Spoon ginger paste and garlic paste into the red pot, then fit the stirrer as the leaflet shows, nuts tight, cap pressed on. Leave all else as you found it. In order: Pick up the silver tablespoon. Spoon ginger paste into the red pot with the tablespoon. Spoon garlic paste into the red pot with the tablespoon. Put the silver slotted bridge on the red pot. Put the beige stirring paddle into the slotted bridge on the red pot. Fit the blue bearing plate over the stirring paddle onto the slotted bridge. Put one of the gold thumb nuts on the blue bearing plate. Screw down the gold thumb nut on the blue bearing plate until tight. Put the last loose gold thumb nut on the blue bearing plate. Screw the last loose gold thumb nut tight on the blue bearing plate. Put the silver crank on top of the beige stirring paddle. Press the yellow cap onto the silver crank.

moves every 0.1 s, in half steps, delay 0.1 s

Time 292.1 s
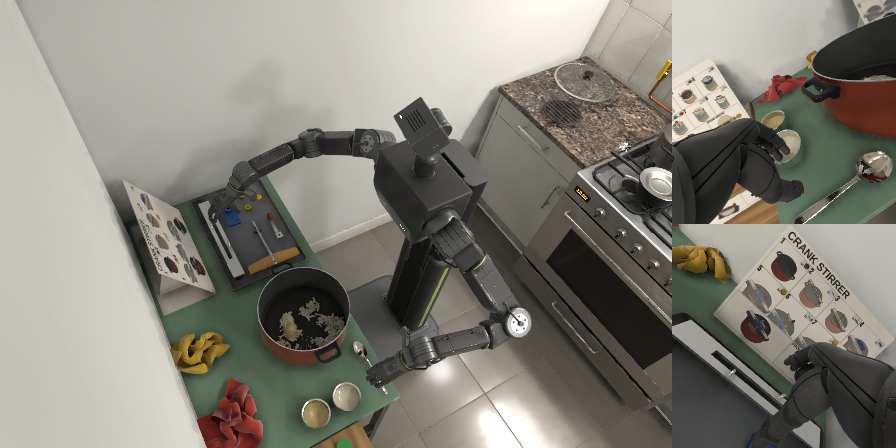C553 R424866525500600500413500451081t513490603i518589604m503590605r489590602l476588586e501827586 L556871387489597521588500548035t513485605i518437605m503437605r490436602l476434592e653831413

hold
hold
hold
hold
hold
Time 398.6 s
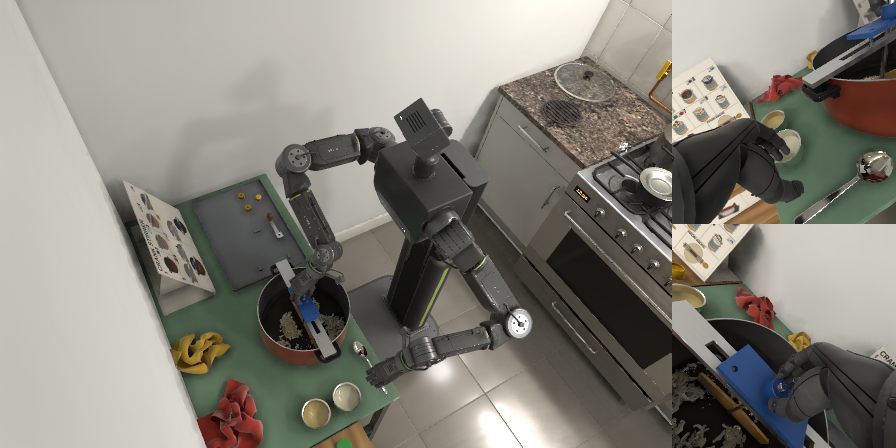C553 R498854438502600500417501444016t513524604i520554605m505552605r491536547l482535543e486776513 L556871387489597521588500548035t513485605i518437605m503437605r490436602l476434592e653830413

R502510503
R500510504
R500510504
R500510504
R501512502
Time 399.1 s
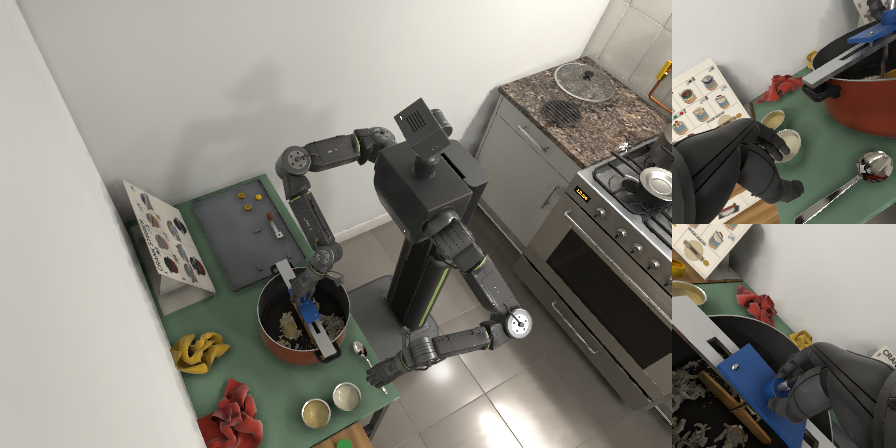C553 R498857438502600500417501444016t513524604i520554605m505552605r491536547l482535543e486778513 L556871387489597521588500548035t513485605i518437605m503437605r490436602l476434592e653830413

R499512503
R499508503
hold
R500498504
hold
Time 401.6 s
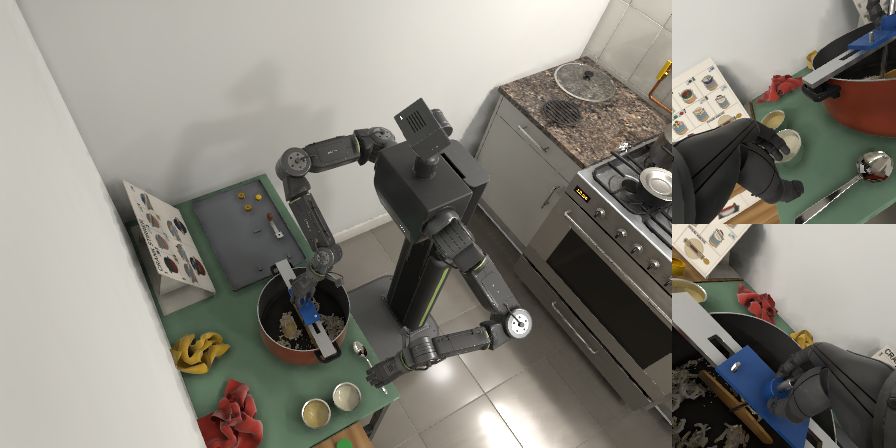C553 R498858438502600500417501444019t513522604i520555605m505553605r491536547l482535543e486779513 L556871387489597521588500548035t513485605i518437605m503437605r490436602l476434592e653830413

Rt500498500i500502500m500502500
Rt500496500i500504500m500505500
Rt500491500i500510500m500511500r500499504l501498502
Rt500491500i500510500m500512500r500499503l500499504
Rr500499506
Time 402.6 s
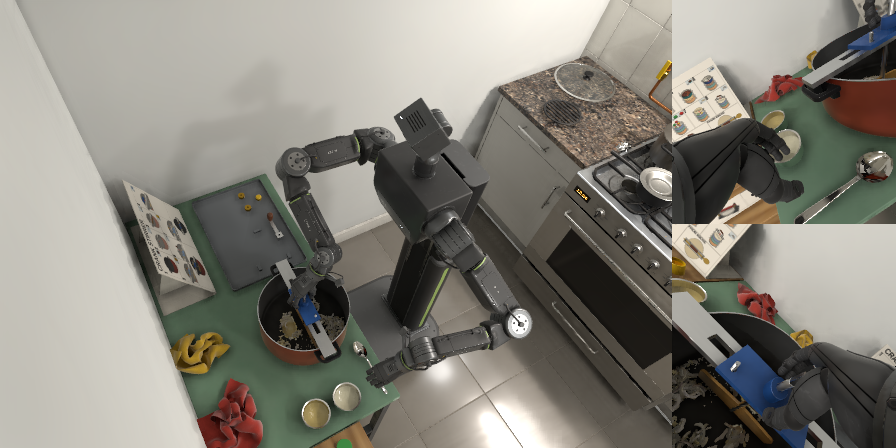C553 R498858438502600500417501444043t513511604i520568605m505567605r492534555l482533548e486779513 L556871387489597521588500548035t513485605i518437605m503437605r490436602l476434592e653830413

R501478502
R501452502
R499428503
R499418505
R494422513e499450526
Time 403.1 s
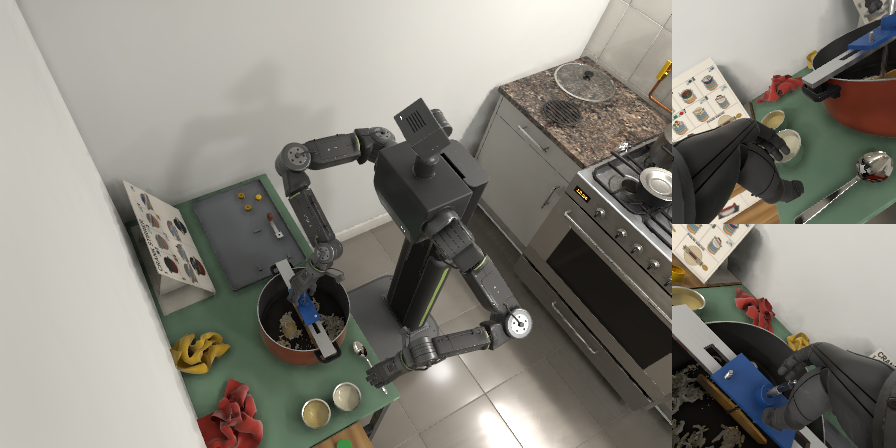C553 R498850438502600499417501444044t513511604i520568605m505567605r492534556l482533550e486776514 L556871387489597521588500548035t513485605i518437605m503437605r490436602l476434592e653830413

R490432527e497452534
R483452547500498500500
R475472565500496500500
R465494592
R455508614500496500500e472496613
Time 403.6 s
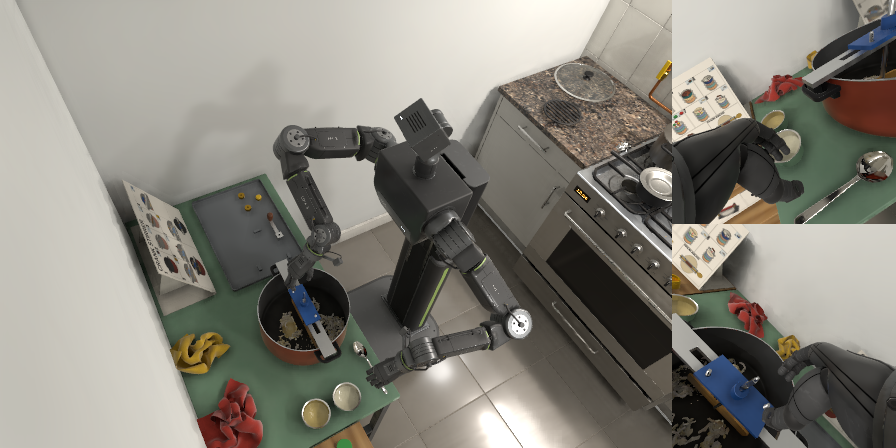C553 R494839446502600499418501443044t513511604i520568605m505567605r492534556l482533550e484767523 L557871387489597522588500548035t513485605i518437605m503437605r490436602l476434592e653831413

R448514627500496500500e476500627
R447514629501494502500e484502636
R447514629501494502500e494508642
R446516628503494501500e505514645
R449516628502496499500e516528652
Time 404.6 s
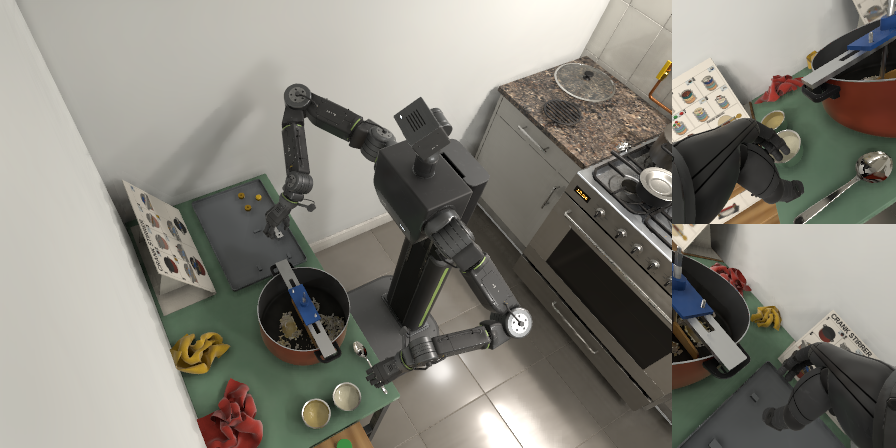C553 R473846499501600499422500437044t513511604i520568605m505567605r492534556l482533550e487777584 L556871387489597521588500548035t513485605i518437605m503437605r490436602l476434592e653830413

R450540621501496502500
R448540618501496502500
R448542618502496499500
R445542621502496499500
R443540622501496502500
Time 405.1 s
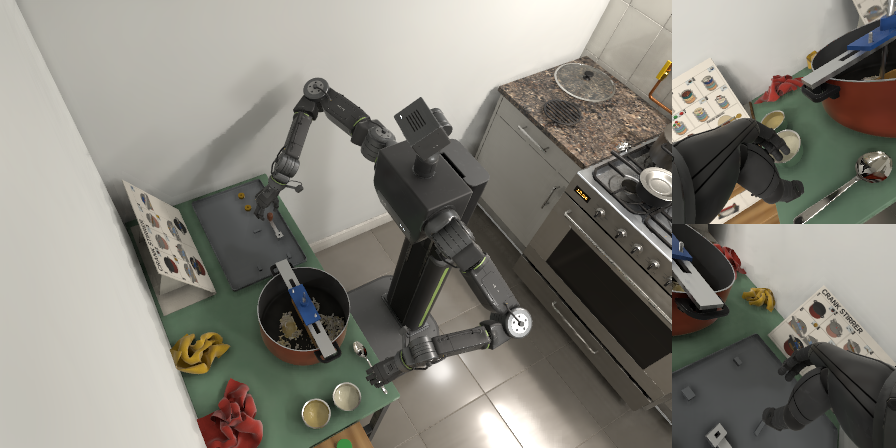C553 R462855524501600499424500435044t513511604i520568605m505567605r492534556l482533550e504788606 L556871387489597521588500548035t513485605i518437605m503437605r490436602l476434592e653830413

R442540621501496502500
R442540621501496502500
R441540619501496502500
R446540619501496502500
R448538615
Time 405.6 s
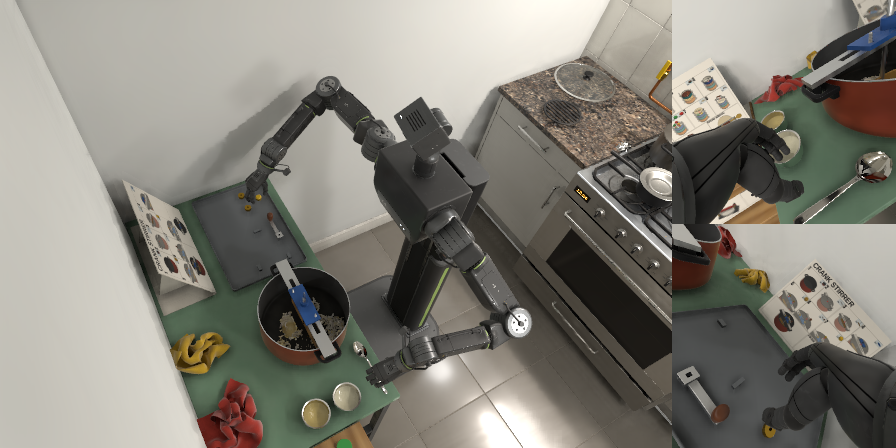C553 R450864550501600499426500432044t513511604i520568605m505567605r492534556l482533550e515792614 L556871387489597521588500548035t513485605i518437605m503437605r490436602l476434592e653830413

R460530595501498502500
R473522569501498502500
R486510540
hold
hold
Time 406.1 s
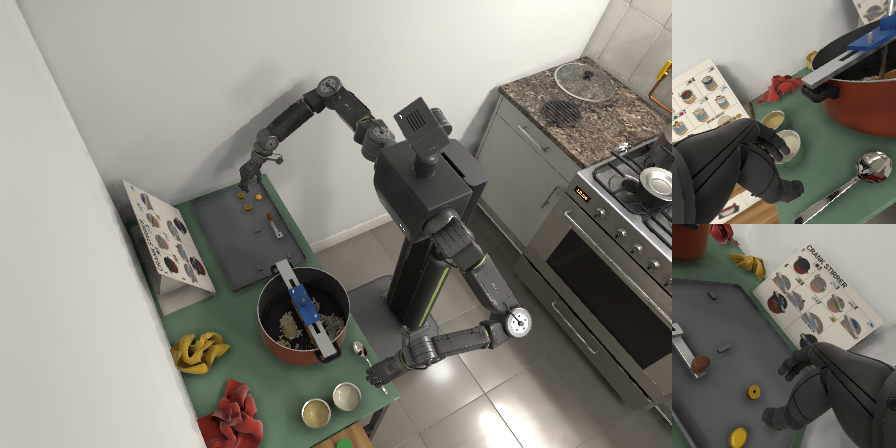C553 R443869566500600499427500431044t513511604i520568605m505567605r492534556l482533550e517792615 L556871387489597521588500548035t513485605i518437605m503437605r490436602l476434592e653830413

hold
hold
hold
R502500499
R503500498
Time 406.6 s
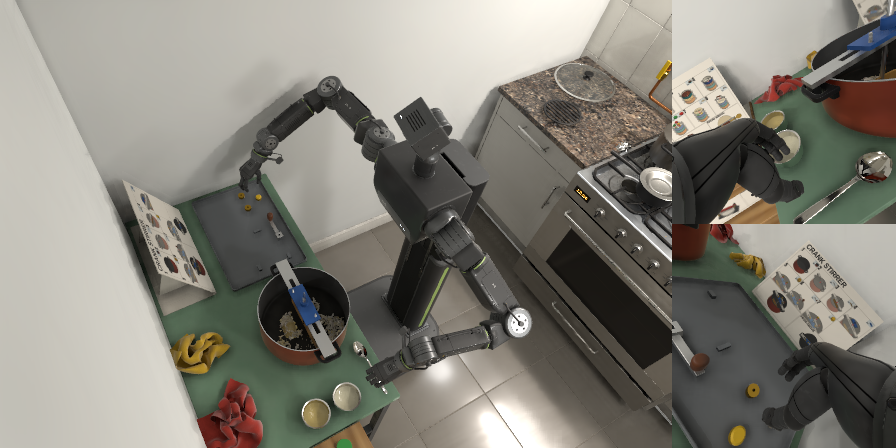C553 R443869567500600500427500431044t513511604i520568605m505567605r492534556l482533550e517792615 L556871387489597521588500548035t513485605i518437605m503437605r490436602l476434592e653830413

hold
R503498498
hold
hold
hold
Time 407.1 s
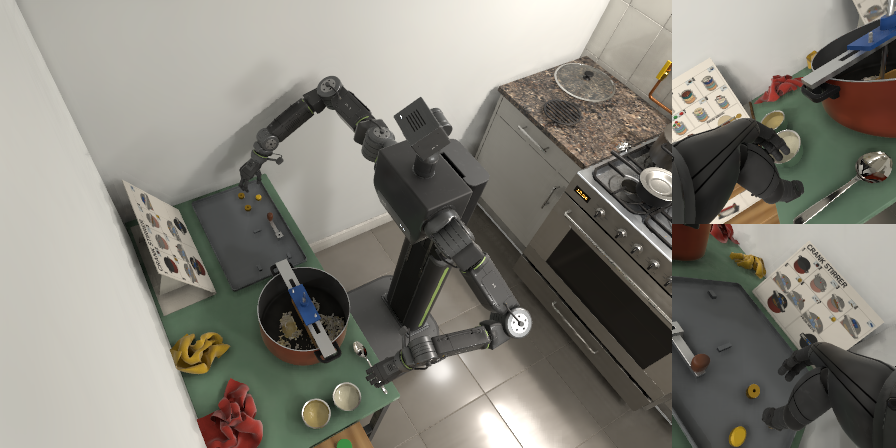C553 R443869566500600500428500431044t513511604i520568605m505567605r492534556l482533550e517792615 L556871387489597521588500548035t513485605i518437605m503437605r490436602l476434592e653830413

hold
hold
hold
Rt500497501i500504501m500495499
Rt499490501i497511501m499483490
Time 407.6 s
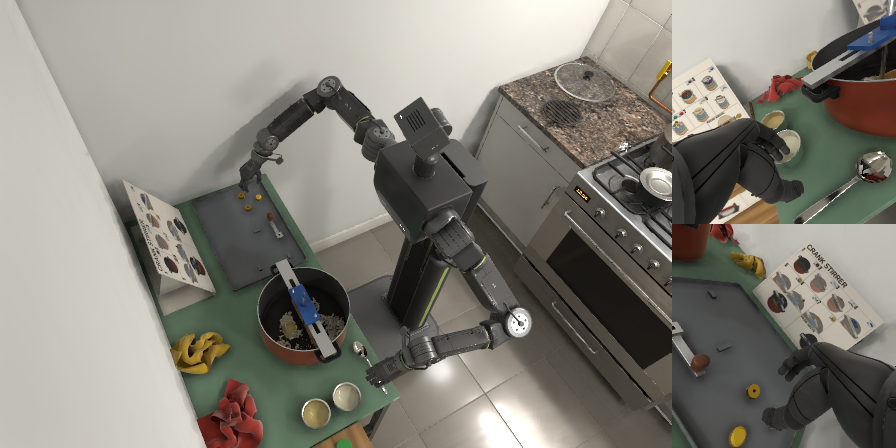C553 R443869566500600500428500431044t513511604i520568605m505567605r492534556l482533550e517792615 L556871387489597521588500548035t513485605i518437605m503437605r490436602l476434592e653830413

Rt499483500i495516500m499473474
Rt500482498i495516497m500477466
Ri496510497m501486472
hold
Rm500498494
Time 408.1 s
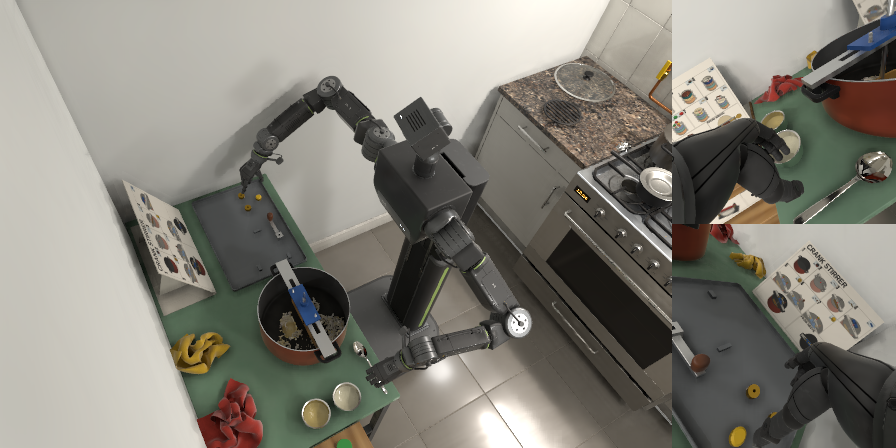C553 R443869566500600500428500431058t512491604i514585605m505537569r492534556l482533550e517792615 L556871387489597521588500548035t513485605i518437605m503437605r490436602l476434592e653830413

Rm500500495
hold
hold
hold
hold
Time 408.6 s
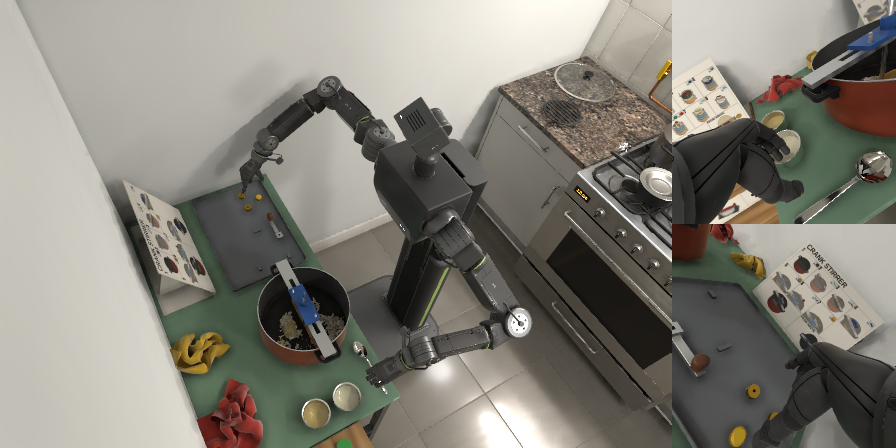C553 R443869566500600500428500431058t513490603i513585605m505537563r492534556l482533550e517792615 L556871387489597521588500548035t513485605i518437605m503437605r490436602l476434592e653830413

hold
hold
hold
hold
hold
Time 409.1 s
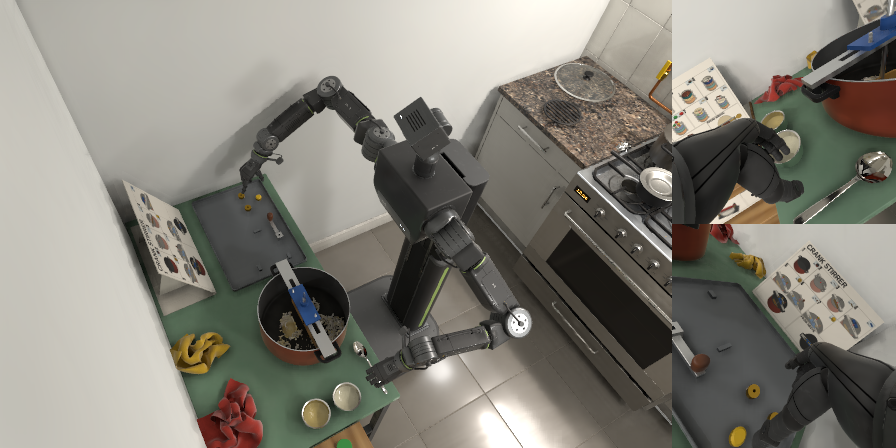C553 R443869566500600500428500431058t513490603i513585605m505537562r492534556l482533550e517792615 L556871387489597521588500548035t513485605i518437605m503437605r490436602l476434592e653830413

R494526494t500509501i499496500
R486554487t500515501i499490500
R479574480t500515501i500490500
R477576476t500513500i500493499
R481568479t500506500i500493499
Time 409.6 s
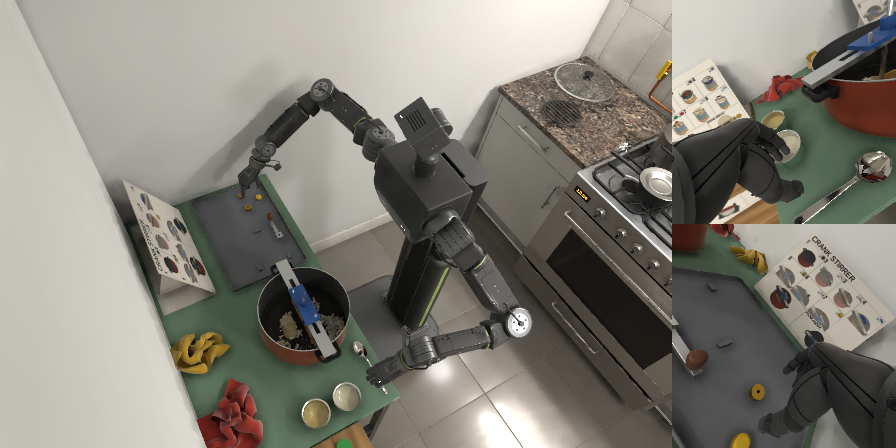C553 R440878564500600500428500431039t513504604i513574606m505537562r492534556l482533550e511792611 L556871387489597521588500548035t513485605i518437605m503437605r490436602l476434592e653830413

R486562483t500506500i500496500
R491558489t500504500i500495500
R494554494t500502500i500498500
R496550498t501508499i501491499m500500498r500500498l500500499
R499544498t500501500i500498500m500499500r500500499l500499500
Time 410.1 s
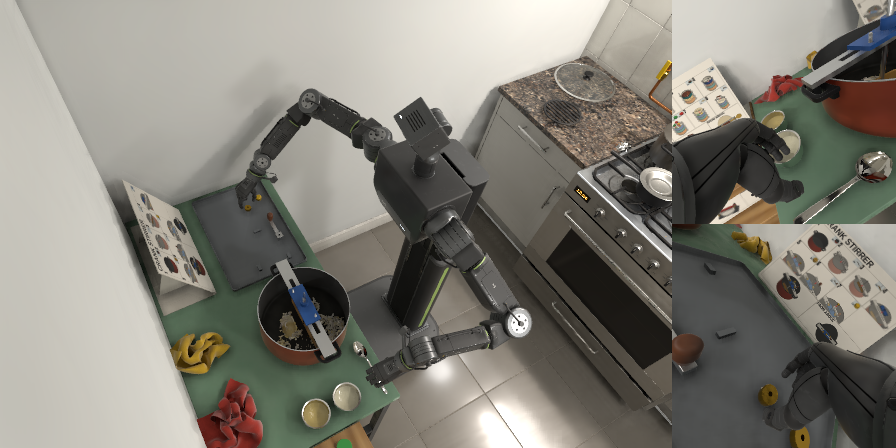C553 R437891561500600500428500431028t513512604i513568605m505537562r492534556l482533550e501796603 L556871387489597521588500548035t513485605i518437605m503437605r490436602l476434592e653830413

R500530500t500509499i500490499m500500499r500500499l500500499
R503514501t499497500i499503500m500500501r500500501l500500501
Ri500503500
hold
hold
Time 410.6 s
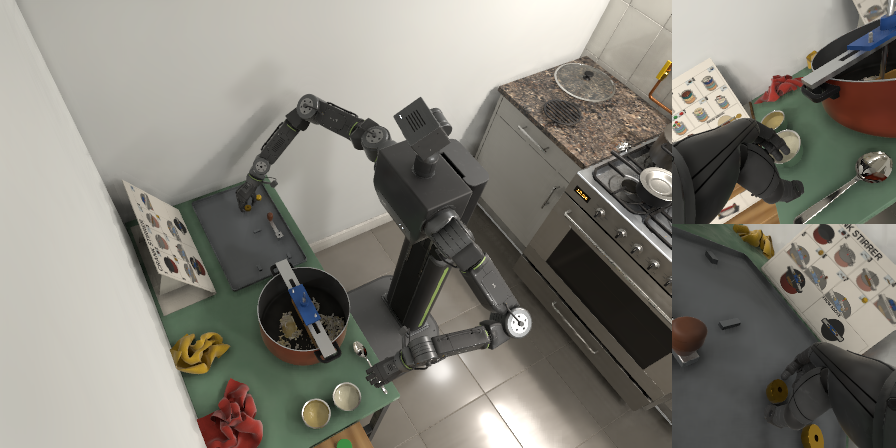C553 R437896561500600500427500431025t512514604i513565605m505537562r492534555l482533550e500800601 L556871387489597521588500548035t513485605i518437605m503437605r490436602l476434592e653830413

hold
hold
hold
hold
hold
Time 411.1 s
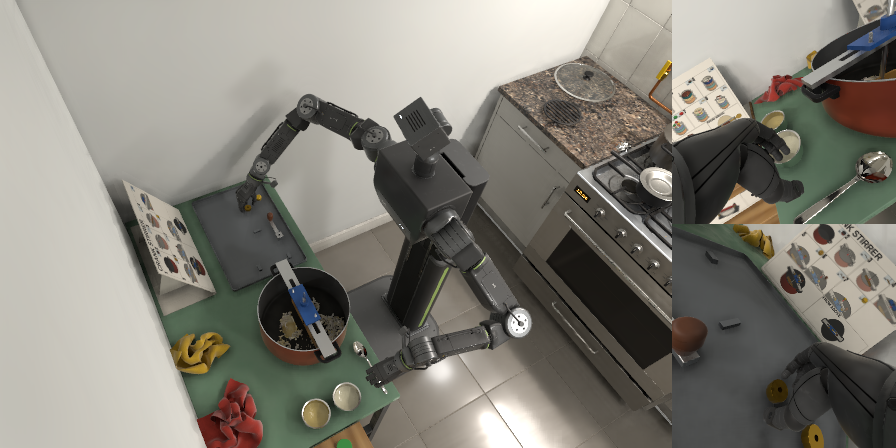C553 R437896561500600500428500431026t512512604i513566605m505537562r492534556l482533550e500800601 L556871387489597521588500548035t513485605i518437605m503437605r490436602l476434592e653830413

hold
hold
hold
hold
hold
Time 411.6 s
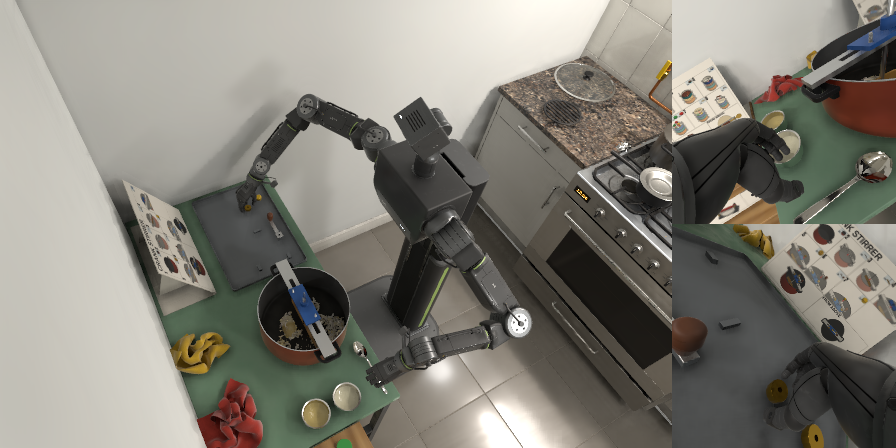C553 R437896561500600500428500431026t512512604i513566605m505537562r492534556l482533550e500800601 L556871387489597521588500548035t513485605i518437605m503437605r490436602l476434592e653830413

hold
hold
hold
hold
hold
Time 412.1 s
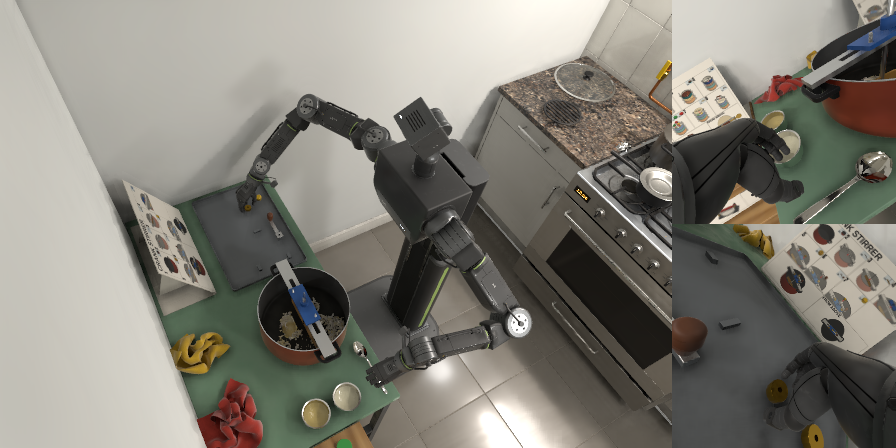C553 R437896561500600500428500431026t512512604i513566605m505537562r492534556l482533550e500800601 L556871387489597521588500548035t513485605i518437605m503437605r490436602l476434592e653830413

hold
Rt501505500i500496500
Ri500495500
Rt500505500
Rt500504500i500496500
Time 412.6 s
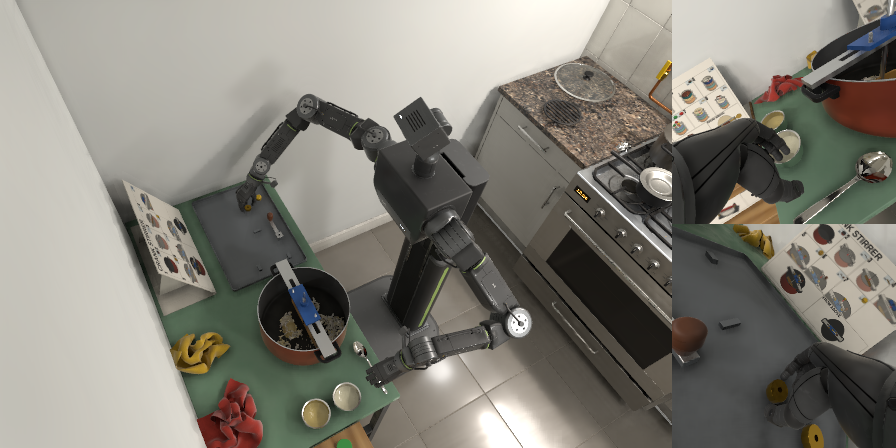C553 R437896561500600500428500431021t513516604i513563605m505537562r492534556l482533550e500800601 L556871387489597521588500548035t513485605i518437605m503437605r490436602l476434592e653830413

Rt500503500i500496500
Rt500503500i500496500
Rt500503500i500496500
Rt500503500i500496500
Rt500503500i499500500
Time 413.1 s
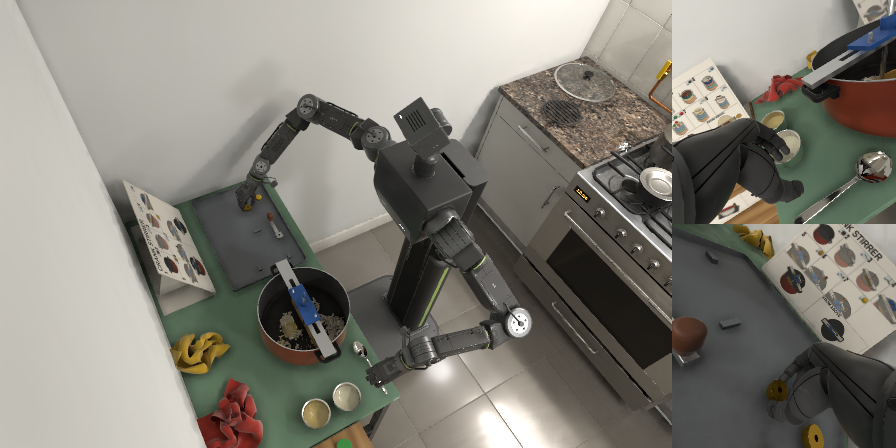C553 R437896561500600500428500431014t513520604i513558605m505537562r492534556l482533550e500800601 L556871387489597521588500548035t513485605i518437605m503437605r490436602l476434592e653830413

Rt500504500i500501500
Rt500503500i500496499l500500499
Rt500507498i501490498m500500498r500500498l500500498
Rt501510497i502486497m500500497
Ri502488497r500500497l501500498
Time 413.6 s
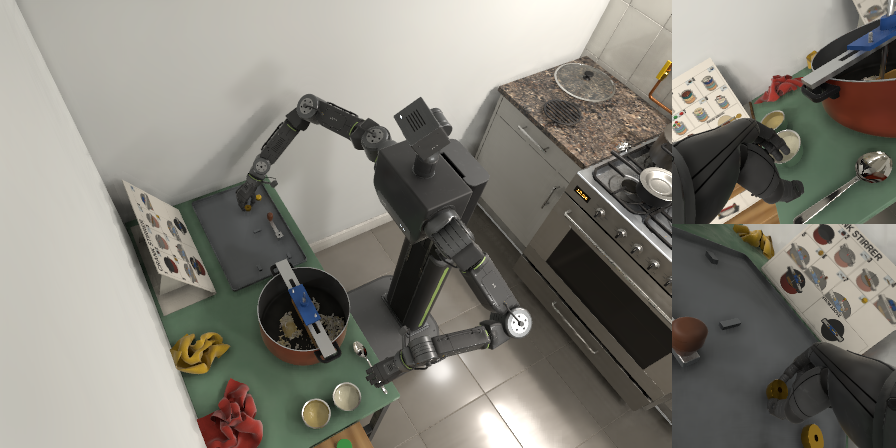C553 R437896561500600500428500431012t513522604i513557605m505537561r492534555l482533549e500800601 L556871387489597521588500548035t513485605i518437605m503437605r490436602l476434592e653830413

Rt501512497i502488497m500500497l501500498
Ri501489497r500500498
Rm500500497r500500498l500500498
Rr500500498l500500498
hold
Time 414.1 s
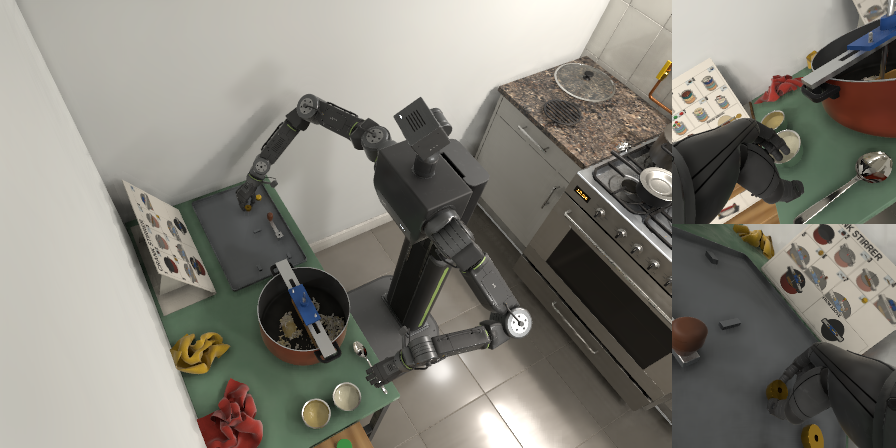C553 R437896561500600500428500431011t513522604i513556605m505537557r492534551l483533546e500800601 L556871387489597521588500548035t513485605i518437605m503437605r490436602l476434592e653830413

Rm500500498r500500498l500500498
hold
hold
Rm500500498r500501498l500501499
hold
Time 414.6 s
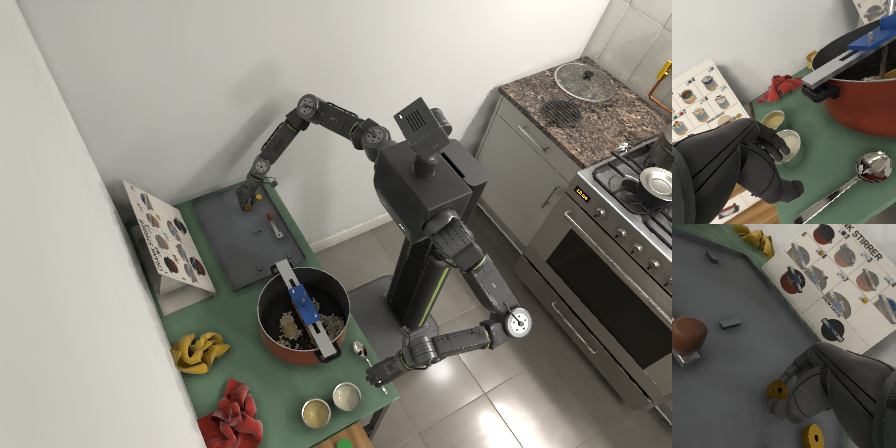C553 R437896561500600500428500431011t513522604i513556605m505537555r492534549l482533544e500800601 L556871387489597521588500548035t513485605i518437605m503437605r490436602l476434592e653830413

R500492500
R500484500
R503462498
R509442495500498500500
R519426480500496500500e523464528
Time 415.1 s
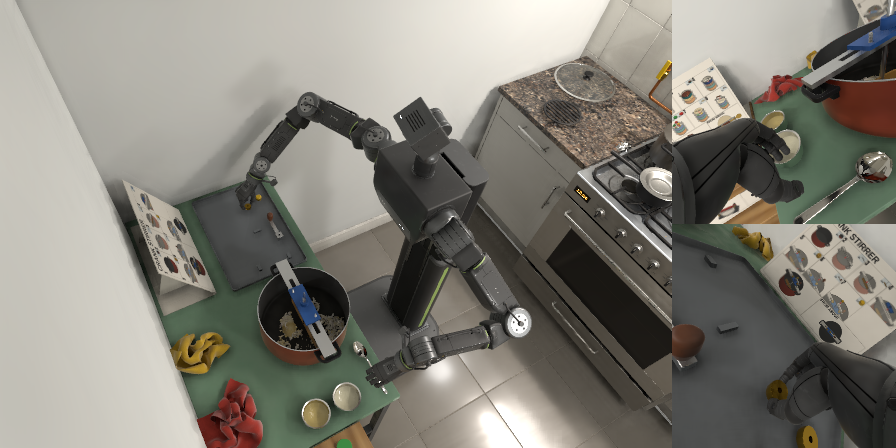C553 R437893560500600500428500431011t513522604i513556605m505537553r492534548l482534543e500798601 L556871387489597521588500548035t513485605i518437605m503437605r490436602l476434592e653830413

R530424460500494500500e529472530
R547426436500490500500
R562430419500488500500
R570432405500486500500
R570436397500484500500
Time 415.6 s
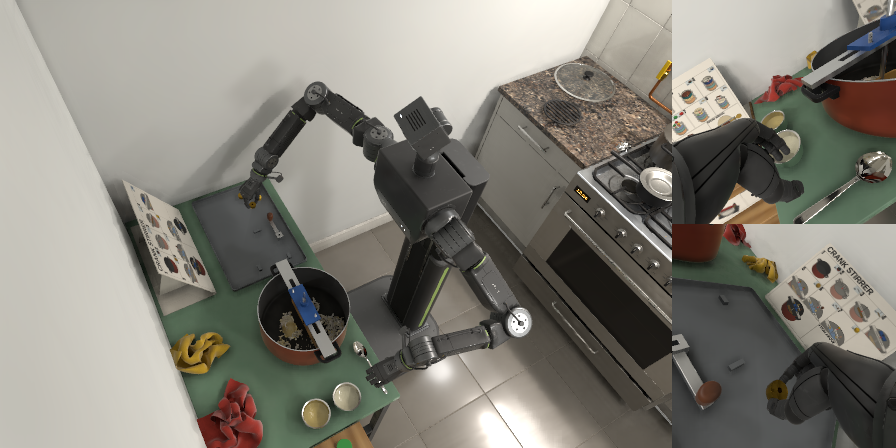C553 R445878549500600500432500427011t513522604i513556605m505537553r492534548l482534543e506792607 L556871387489597521588500548035t513485605i518437605m503437605r490436602l476434592e653830413

R569436396500484500500
R570434397498482501500
R572436396498482501500
R574440395499482498500
R573442394499484498500
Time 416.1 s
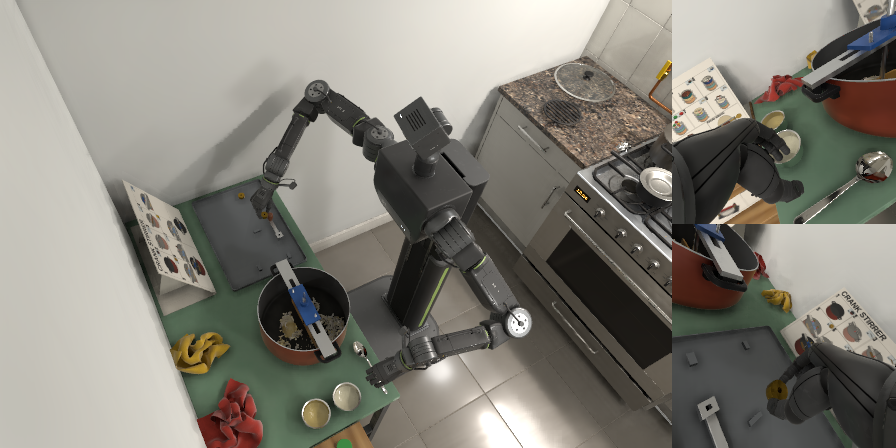C553 R459864527499600500441500419011t513522604i513556605m505537553r492534548l482534543e506791607 L556871387489597521588500548035t513485605i518437605m503437605r490436602l476434592e653830413

R572438392499484498500e451486454
R572436392500484500500e448480445
R573436394500482500500e445476437
R576442396500482500500e443478429
R576448396500480500500e442478415
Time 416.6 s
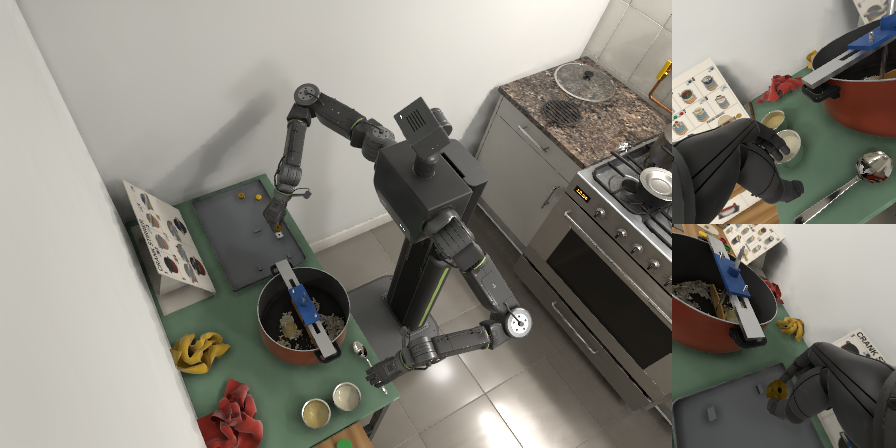C553 R474851504499600500451500413011t513522604i513556605m505537553r492534548l482534543e496788598 L556871387489597521588500548035t513485605i518437605m503437605r490436602l476434592e653830413

R578460395500476500500e442480407
R580470394499472498500e446482397
R580480390499470498500e449484386
R580486387499470498500e455488374
R581488384498470501500e463490367
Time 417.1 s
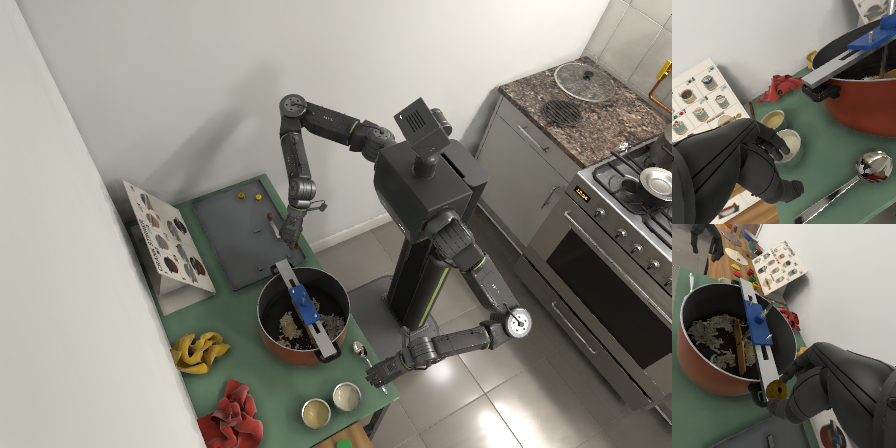C553 R490844481500600501468501405011t513522604i513556605m505537553r492534548l482534543e484784578 L556871387489597521588500548035t513485605i518437605m503437605r490436602l476434592e653831413

R584490385498470501500e472494364
R579494388498470501500e484496364
R573494389497470499500e494494370
R555502390497474499500
R538508389497482499500
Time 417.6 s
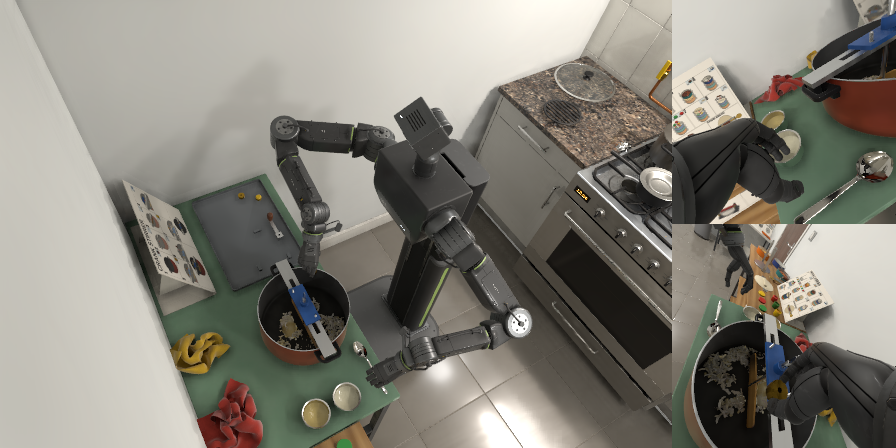C553 R505843456499600501490501401011t513522604i513556605m505537553r492534548l482534543e478782549 L556871387489597521588500548035t513485605i518437605m503437605r490436602l476434592e653830413

R512520392497490499500
R491528397
R482526420498498501500
R484520447
R490510474
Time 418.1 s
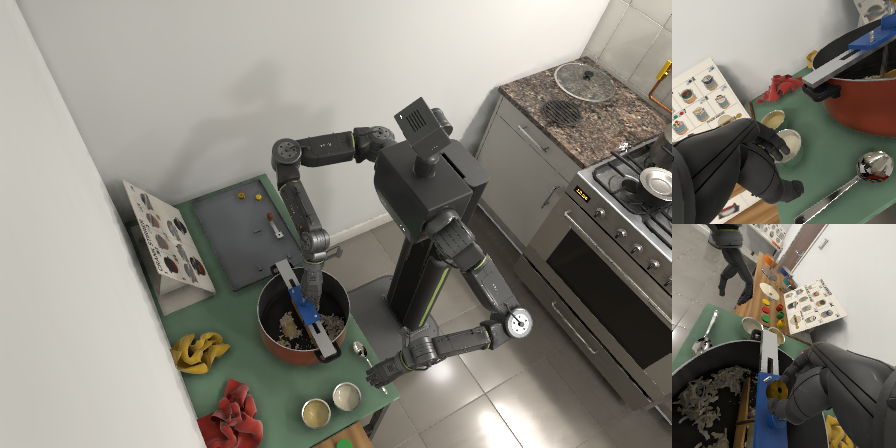C553 R507848434500600501497501400011t513522604i513556605m505537553r492534548l482534543e480785527 L556871387489597521588500548035t513485605i518437605m503437605r490436602l476434592e653830413

hold
hold
hold
hold
hold
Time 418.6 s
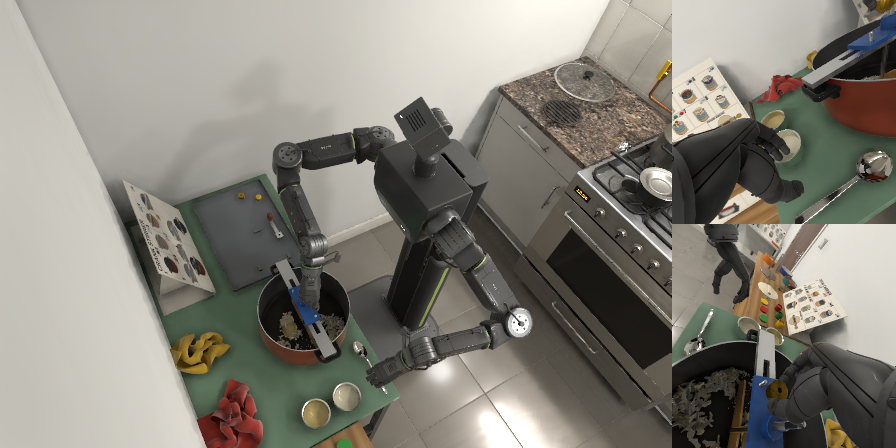C553 R506849432499600500497500400011t513522604i513556605m505537553r492534548l482534543e481786524 L556871387489597521588500548035t513485605i518437605m503437605r490436602l476434592e653830413

hold
R499498505
hold
R499500505
hold
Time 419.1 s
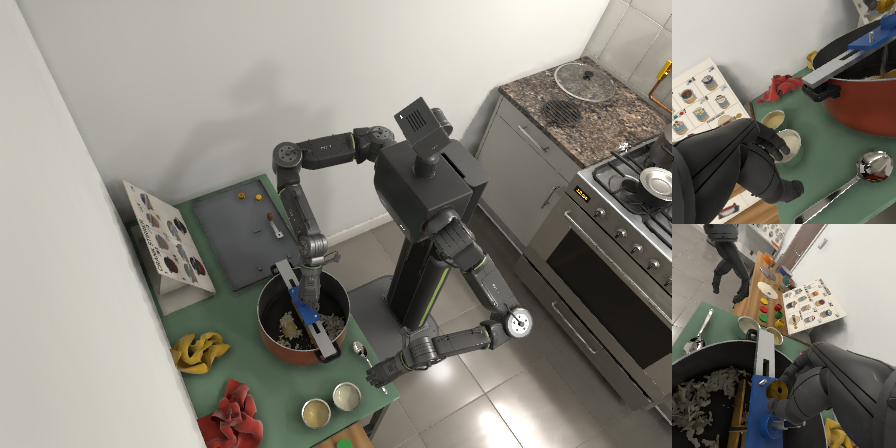C553 R505849432499600500497500400011t513522604i513556605m505537553r492534548l482534543e481786524 L556871387489597521588500548035t513485605i518437605m503437605r490436602l476434592e653830413

hold
hold
hold
hold
hold
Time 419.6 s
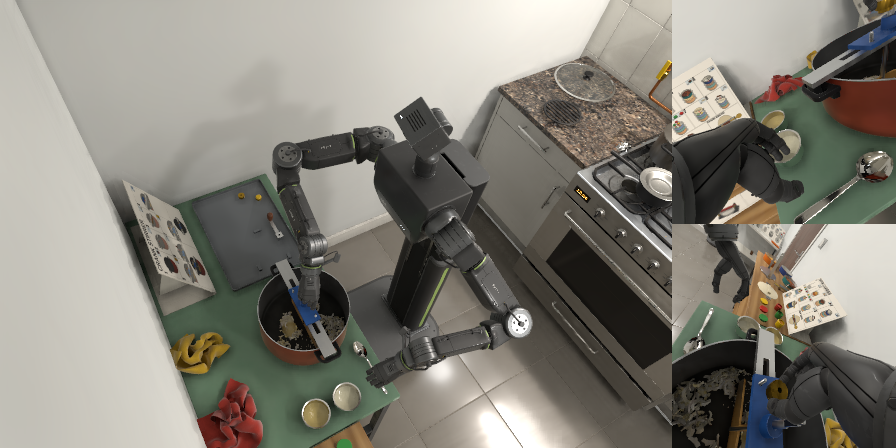C553 R505849432499600500497500400011t513522604i513556605m505537553r492534548l482534543e481786524 L556871387489597521588500548035t513485605i518437605m503437605r490436602l476434592e653830413

hold
hold
hold
hold
hold
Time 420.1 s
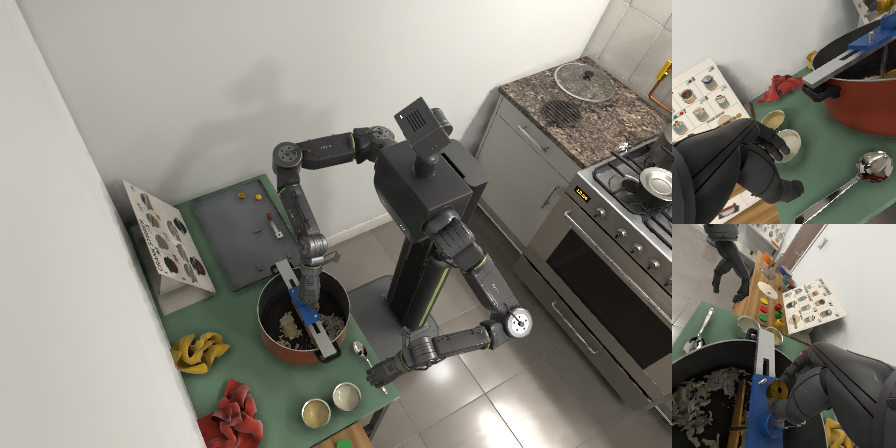C553 R505849432499600500497500400011t513522604i513556605m505537553r492534548l482534543e481786524 L556871387489597521588500548035t513485605i518437605m503437605r490436602l476434592e653830413

hold
hold
hold
R503498498
R507498489499500498500
